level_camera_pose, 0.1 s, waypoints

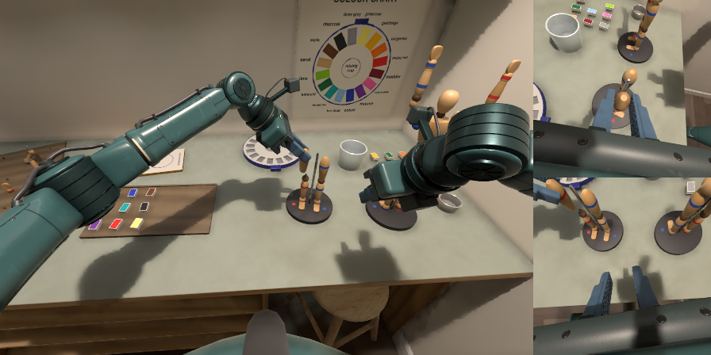R 199 311 306, -9 86 50, 98 0 17, 29. L 87 322 456, 70 71 4, 6 0 -100, 21. Base. Head 0 41. Camera 506, 0 66 75, 100 0 0
R550578326491586550598500517029 L522581364570571504506500400021 B500500500 E500500

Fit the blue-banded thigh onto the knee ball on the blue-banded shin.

L523581364570571504506500400000 B500501500 E503500
